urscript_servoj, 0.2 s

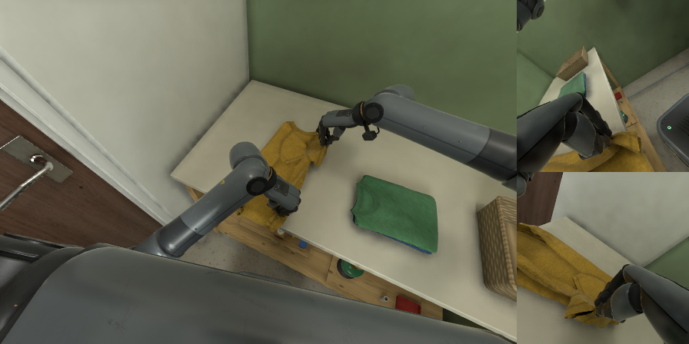R joints 59 61 -67 102 91 -45 -19, 594 -117 900, 0 0 -100, 42 91 0, 0, tips 15 41 124, 24 51 125, 6 53 125, -13 48 121. L joints 3 19 -39 129 44 -90 -39, 346 -10 843, 0 0 -100, 8 100 0, 0, tips 15 -36 123, 23 -46 123, 6 -48 124, -13 -48 121. Torso joints 660. Base. Head 11 57. Camera 118 14 1401, 53 11 -84, 20 -98 0
servoj([1.0349, 1.0708, -1.1739, 1.7723, 1.5880, -0.7902, -0.3286]) # right
rq_move(255) # right
set_thumb([0.015, 0.041, 0.124]) # right
set_index([0.024, 0.051, 0.125]) # right
set_middle([0.006, 0.053, 0.125]) # right
set_ring([-0.013, 0.048, 0.121]) # right
servoj([0.0499, 0.3249, -0.6736, 2.2539, 0.7641, -1.5761, -0.6810]) # left
rq_move(255) # left
set_thumb([0.015, -0.036, 0.123]) # left
set_index([0.023, -0.046, 0.123]) # left
set_middle([0.006, -0.048, 0.124]) # left
set_ring([-0.013, -0.048, 0.121]) # left
set_torso([0.660])
set_base([0.000, 0.000, 0.0000])
set_head([0.1995, 1.0015])

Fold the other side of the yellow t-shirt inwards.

servoj([1.0188, 1.1267, -1.1799, 1.7914, 1.6340, -0.7744, -0.3814]) # right
set_thumb([0.021, 0.073, 0.109]) # right
set_index([0.022, 0.032, 0.116]) # right
set_middle([0.006, 0.044, 0.121]) # right
servoj([0.0643, 0.2947, -0.7317, 2.2417, 0.7178, -1.5639, -0.6420]) # left
set_thumb([0.020, -0.062, 0.112]) # left
set_index([0.023, -0.031, 0.116]) # left
set_middle([0.006, -0.040, 0.120]) # left
set_ring([-0.012, -0.048, 0.120]) # left
set_torso([0.659])
set_base([0.000, 0.000, 0.0006])
